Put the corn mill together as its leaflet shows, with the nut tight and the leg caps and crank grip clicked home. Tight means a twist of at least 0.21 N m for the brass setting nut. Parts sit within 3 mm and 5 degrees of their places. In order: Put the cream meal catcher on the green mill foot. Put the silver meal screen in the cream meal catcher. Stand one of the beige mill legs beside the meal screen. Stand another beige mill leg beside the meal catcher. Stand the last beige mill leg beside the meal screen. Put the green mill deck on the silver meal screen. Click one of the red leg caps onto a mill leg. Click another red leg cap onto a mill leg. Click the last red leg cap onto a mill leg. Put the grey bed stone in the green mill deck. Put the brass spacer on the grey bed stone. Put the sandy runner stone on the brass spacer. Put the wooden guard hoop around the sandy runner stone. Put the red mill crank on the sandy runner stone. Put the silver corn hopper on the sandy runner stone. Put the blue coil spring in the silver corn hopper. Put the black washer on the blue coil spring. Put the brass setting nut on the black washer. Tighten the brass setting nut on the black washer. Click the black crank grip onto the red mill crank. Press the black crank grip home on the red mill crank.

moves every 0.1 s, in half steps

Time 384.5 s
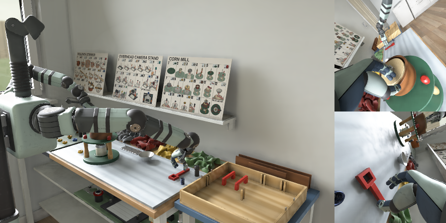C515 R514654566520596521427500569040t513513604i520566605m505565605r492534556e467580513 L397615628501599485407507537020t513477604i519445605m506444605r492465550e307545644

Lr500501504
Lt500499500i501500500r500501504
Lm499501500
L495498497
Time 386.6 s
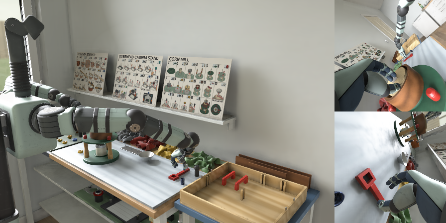C515 R514654566520596521427500569040t513513604i520566605m505565605r492534556e467580513 L397614624544588484417547530015t513474605i520446606m505447606r492466556e289562645

hold
L498500498
hold
L498502498
L498502498
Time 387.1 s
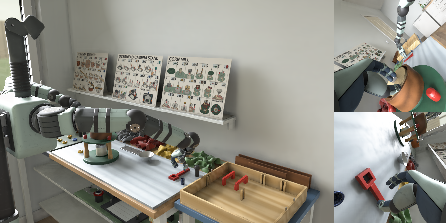C515 R514654566520596521427500569040t513513604i520566605m505565605r492534556e467580513 L397614623544588484417547530016t512475604i520446606m505447606r492466556e288562645

L498504498
hold
L498502498
L496504499
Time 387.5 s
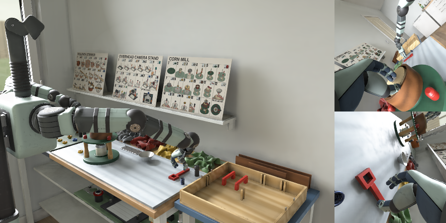C515 R514654566520596521427500569040t513513604i520566605m505565605r492534556e467580513 L397615623544588484417547530015t513475604i520446606m505447606r492466556e288562645

hold
L498498498
hold
hold
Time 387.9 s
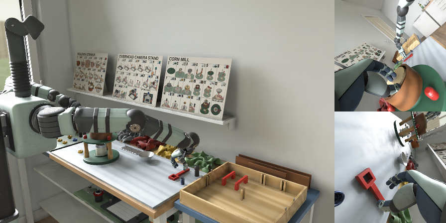C515 R514654566520596521427500569040t513513604i520566605m505565605r492534556e467580513 L397615623544588484417547530015t513474604i520446606m505447606r492466556e288562645

Lt500502501
hold
hold
L496500499
hold
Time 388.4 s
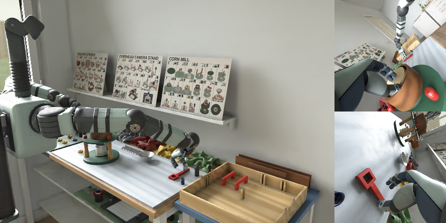C515 R514654566520596521427500569040t513513604i520566605m505565605r492534556e467580513 L397615623544588484417547530016t513475605i520446606m505447606r492466556e288563645

L496500499
L494500499
L494500499
L494500499
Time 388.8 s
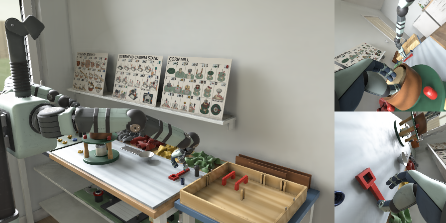C515 R514654566520596521427500569040t513513604i520566605m505565605r492534556e467580513 L396615623544588484417547530016t513475605i520446606m505447606r492466556e287563645

L494500499
L494500499t500501500
L494498499
L494498499t500499500
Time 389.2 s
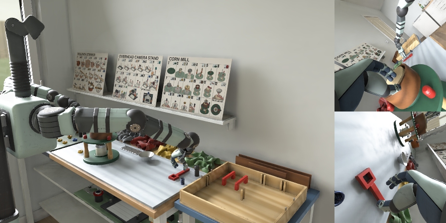C515 R514654566520596521427500569040t513513604i520566605m505565605r492534556e467580513 L395615623544588484417547530017t512476605i520446606m505447606r492466556e287563645

hold
hold
hold
L490492500
L478482502
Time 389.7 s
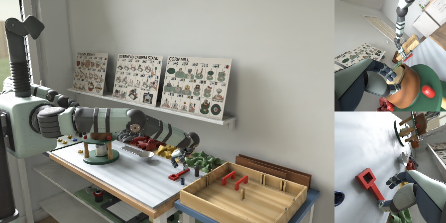C515 R514654566520596521427500569040t513513604i520566605m505565605r492534556e467580513 L394615624544588484417547530016t513475605i520446606m505447606r492466556e285564644

L464472506
L458470513500498502500
L459488535501496506500
L467510558504492512500
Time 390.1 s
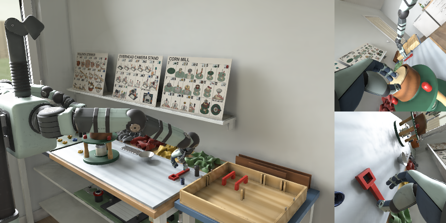C515 R514654566520596521427500569040t513513604i520566605m505565605r492534556e467580513 L387610627543589485416546529016t513475605i520446606m505447606r492466556e276568640

L478528575505490515500
L483536580503488518500
L485536580503488516500
L484534578505488515500
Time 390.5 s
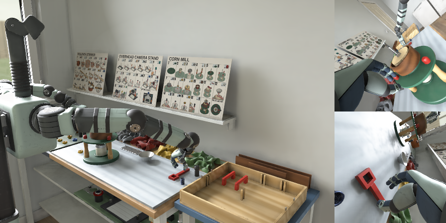C515 R514654567520596521427500569040t513513604i520566605m505565605r492534556e467580513 L383617644534594490409535523016t513475605i520446606m505447606r492466556e277567641

L482534578505488515500
L482536578505490515500
L482538578505488515500
L484538574505488515500
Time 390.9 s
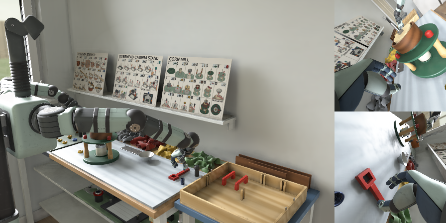C515 R514654566520596521427500569040t513513604i520566605m505565605r492534556e467580513 L379625660524597495404524516016t513475605i520446606m505447606r492466556e282564643

L486542573505488517500
L487548571505488517500
L493556566503488516500
L496562561502488514500
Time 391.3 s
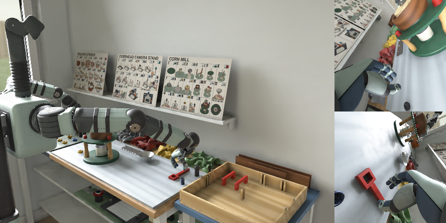C515 R514654566520596521427500569040t513513604i520566605m505565605r492534556e467580513 L377635676512599498401512508016t513475605i520446606m505447606r492466556e292562646

L501568555502488512500
L504568548502488512500
L504562540502490510500
L503550532501492508500
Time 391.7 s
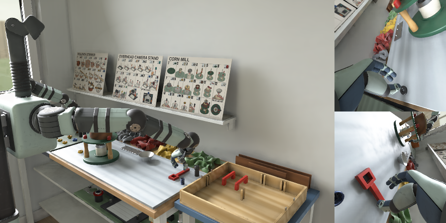C515 R514654567520596521427500569040t513513604i520566605m505565605r492534556e467580513 L377650686504600500400504501016t513475605i520446606m505447606r492466556e304565650

L502538524501494506500
L503528516501496504500
L501514508
L498504502
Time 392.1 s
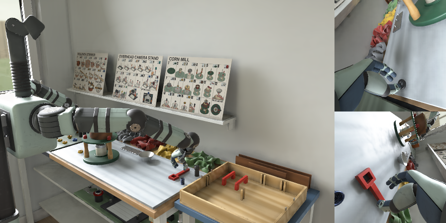C515 R514654566520596521427500569040t513513604i520566605m505565605r492534556e467580513 L378656690500600500400500498016t513475605i520446606m505447606r492466556e309569652

hold
hold
hold
R496502499
R496504499t500502500i500499500m500499500
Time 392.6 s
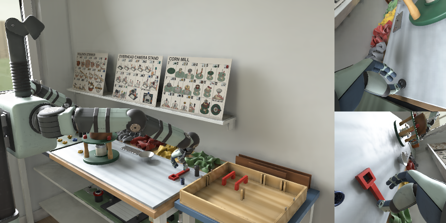C515 R514655566520596521427500569040t513513604i520566605m505565605r492534556e467580513 L378656690500600500400500498016t513475605i520446606m505447606r492466556e309569652

R498508498t501511498i500494499m500495499r500500498
R498508498t500501500i500499500m500500501r500500499
R496510499t501509498i500495499m500495499r500500499
R496510499t499497501i500500501m500500501r500500501
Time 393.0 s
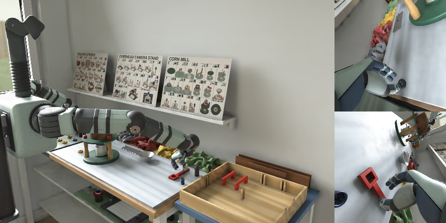C515 R514657566520596521427500569032t513519604i520563605m505563605r492534555e467582513 L378656690500600500400500498016t513475605i520446606m505447606r492466556e309569652

R496510499
R495508497t499496501i500500501m500500501
R495510497i500499500
R496510499t500501500
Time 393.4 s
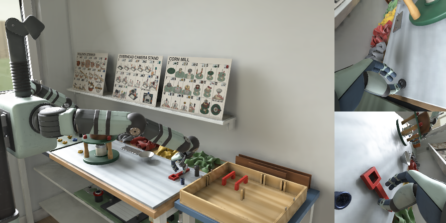C515 R514659566520596521427500569032t512517604i520562606m505562606r492534555e467584513 L378656690500600500400500498016t513475605i520446606m505447606r492466556e309569652

R496510499
R498508498i500499499m500499499
R498506498i500499500m500499500
R496502499m500499500
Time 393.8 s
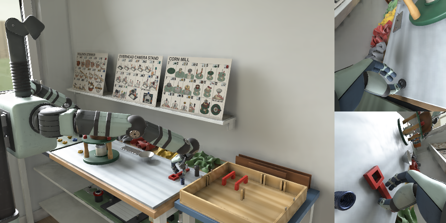C515 R514661566520596521427500569030t513518604i520560605m505561605r492534556e466586514 L378656690500600500400500498016t513475605i520446606m505447606r492466556e309569652

hold
hold
hold
R498500498496500503500i500499500
R498498500493500505500t500507499i500495499m500496499r500500499
